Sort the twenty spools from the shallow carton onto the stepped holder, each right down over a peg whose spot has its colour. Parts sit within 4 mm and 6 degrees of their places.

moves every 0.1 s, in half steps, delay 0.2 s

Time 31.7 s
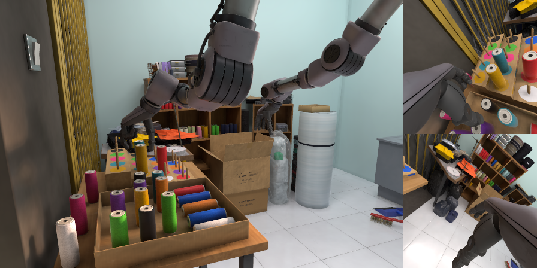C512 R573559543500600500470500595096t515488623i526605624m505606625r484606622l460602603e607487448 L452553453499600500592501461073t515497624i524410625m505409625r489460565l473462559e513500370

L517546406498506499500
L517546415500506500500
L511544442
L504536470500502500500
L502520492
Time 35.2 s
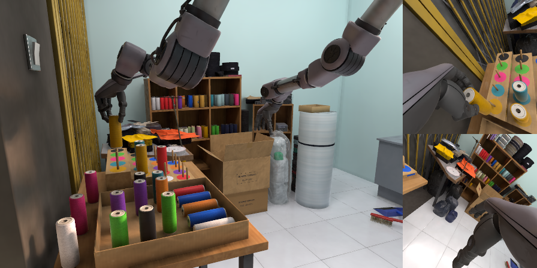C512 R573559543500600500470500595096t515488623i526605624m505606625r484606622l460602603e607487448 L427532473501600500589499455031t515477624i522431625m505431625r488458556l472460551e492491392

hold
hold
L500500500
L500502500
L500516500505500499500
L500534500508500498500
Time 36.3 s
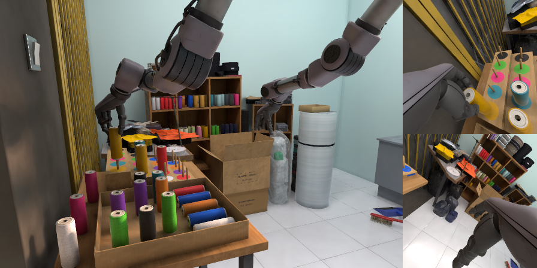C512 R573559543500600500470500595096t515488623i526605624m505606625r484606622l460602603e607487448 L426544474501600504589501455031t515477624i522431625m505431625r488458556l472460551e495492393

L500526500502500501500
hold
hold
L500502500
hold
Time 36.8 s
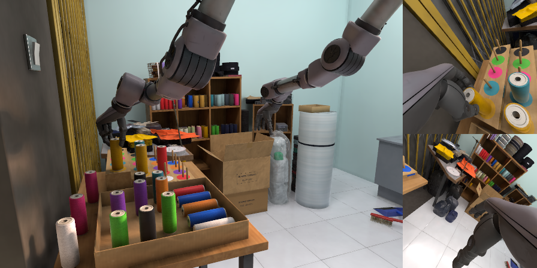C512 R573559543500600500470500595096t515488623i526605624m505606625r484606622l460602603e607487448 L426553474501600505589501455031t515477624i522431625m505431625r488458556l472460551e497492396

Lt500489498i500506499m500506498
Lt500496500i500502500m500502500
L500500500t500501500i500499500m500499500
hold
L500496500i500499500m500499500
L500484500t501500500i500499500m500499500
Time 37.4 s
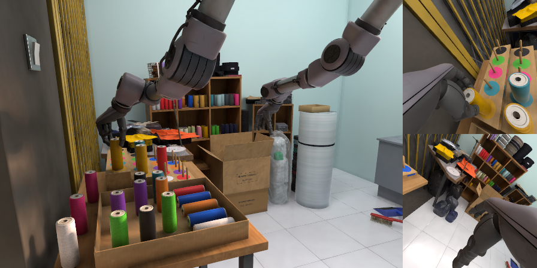C512 R573559543500600500470500595096t515488623i526605624m505606625r484606622l460602603e607487448 L426553474501600505589501455034t514479624i523430625m505430625r488458556l472460551e496492396

L501470498500498500500t500503500i500497500m500497500
L500456493500496500500t500507500i501493500m500492500r500501503l500501502
L498452483498494499500t500510500i501490500m500490500r500501505l500502505
L497466461498486499500t500511500i501489500m500489500r500501505l501502506
L497488441500476500500t500511500i501489500m500489500r500501506l500501505
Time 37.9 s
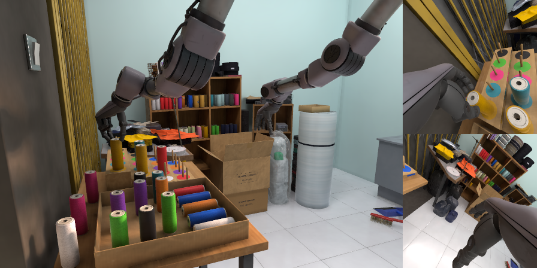C512 R573559543500600500470500595096t515488623i526605624m505606625r484606622l460602603e607487448 L426547473501600505590502456041t515482624i523426625m505426625r488458557l472460552e496492393

L498506432498468499500t500510500i501490500m500490500r500501505
L499514434498464499500t500506500l500500502
L497516438498462499500
L497520438498464499500r500500501
L497520438498462499500
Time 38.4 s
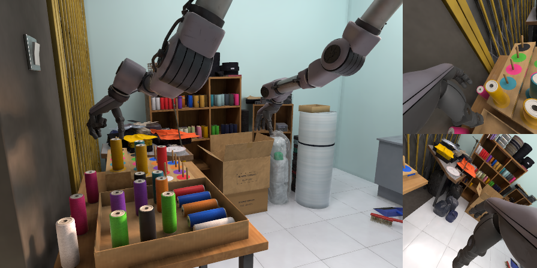C512 R573559543500600500470500595096t515488623i526605624m505606625r484606622l460602603e607487448 L426544458500600504598501479073t515498624i524409625m505409625r489460565l473462559e494493381

L498520439498462499500
L497520438498462499500
L497520438498464499500
L498520436498462499500
L498520439498464499500
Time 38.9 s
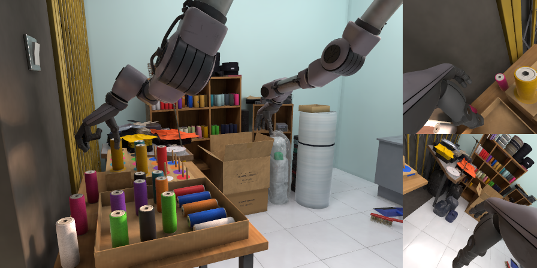C512 R573559543500600500470500595096t515488623i526605624m505606625r484606622l460602603e607487448 L425549441500600504599500515075t515498624i525409625m505409625r489460566l473462559e495494374

L497520438498464499500
L497520438498464499500
L497520438498462499500
L498520439498462499500
L498518439498462499500
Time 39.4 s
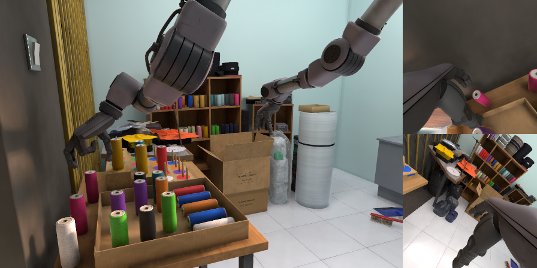C512 R573559543500600500470500595096t515488623i526605624m505606625r484606622l460602603e607487448 L425555424499600503588499548075t515498624i525409625m505408625r489460566l473462559e494492367

L497518438498464499500
L496520435498462499500
L497520438498464499500
L497520438497464498500
L497520438498464499500
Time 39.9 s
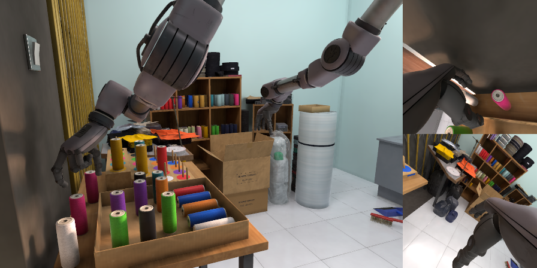C512 R573559543500600500470500595096t515488623i526605624m505606625r484606622l460602603e607487448 L424560406499600502565499576075t515498624i525409625m505408625r489460566l473462559e491490363

L496526431498464499500
L497530426498470499500
L500532444498480499500
L499530469
L501518491500498500500
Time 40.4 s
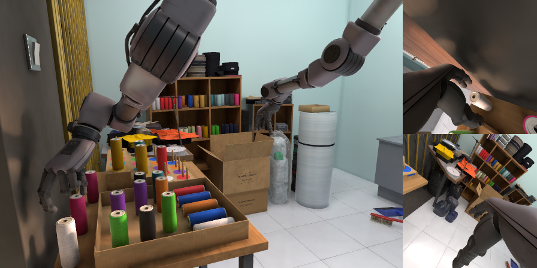C512 R573559543500600500470500595096t515488623i526605624m505606625r484606622l460602603e607487448 L423568386500600500535500594075t515498624i525409625m505408625r489460566l473462559e488487358

hold
hold
hold
hold
hold
L499522502t500495500i500504500m500503500
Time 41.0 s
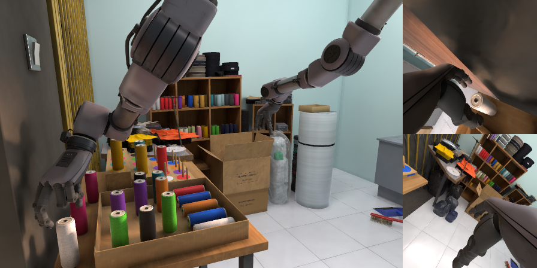C512 R573559543500600500470500595096t515488623i526605624m505606625r484606622l460602603e607487448 L423571384500600500533500595075t515498624i525409625m505408625r489460566l473462559e488488359

L499540502t500492500i499508500m500507500
L501542503t500489500i499510500m500510500
L500532500t500489500i499511500m500511500
L500520500t500489500i499511500m500511500
Lt500490500i499511500m500511500
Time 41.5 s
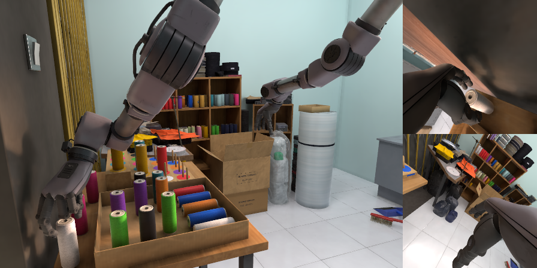C512 R573559543500600500470500595096t515488623i526605624m505606625r484606622l460602603e607487448 L423579384500600500533500595053t515487624i524420625m505419625r489460566l473462559e490491367

Lt500491500i499510500m500511500
L498496499t500492500i500505500m500505500
L500482500t500501500i500501500m500501500
L500462500500502500500t501495499i500503499m500502499r500500499l500500499
L498434499500508500500t502488497i500506498m500506497r500500497l500500497
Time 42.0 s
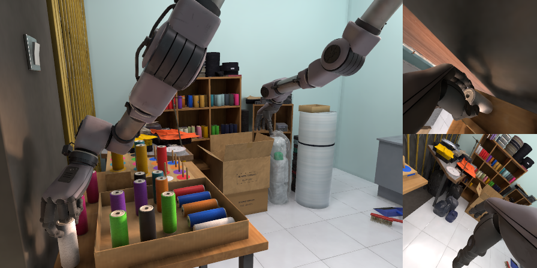C512 R573559543500600500470500595096t515488623i526605624m505606625r484606622l460602603e607487448 L423579384500600500533500595034t514479625i523430626m505430626r489460566l473462559e491491368

L499408502500514500500t502483496i499508498m500508497
L506404517501524498500r500500497l500500498
L516412537501532498500t501483496i499510498m500508498r500500497l500500498
L526430559501536498500l500500498
L533446575498538499500t501484496r500500497l500500498
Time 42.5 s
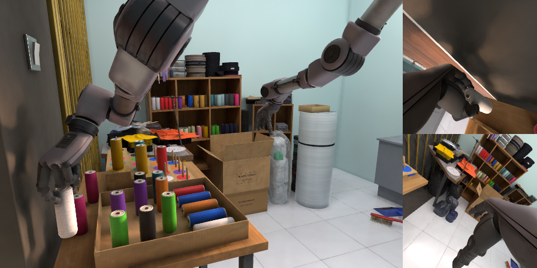C512 R573559543500600500470500595096t515488623i526605624m505606625r484606622l460602603e607487448 L424559386499600500546500589032t515477624i522431625m505431625r489460562l473462556e486483350

L537462584498538499500l500499498
L538472589501538498500r500499497l500499498
L538480589501538498500
L538486589500538500500i499509498r500499498l500499498
L539488592502538501500
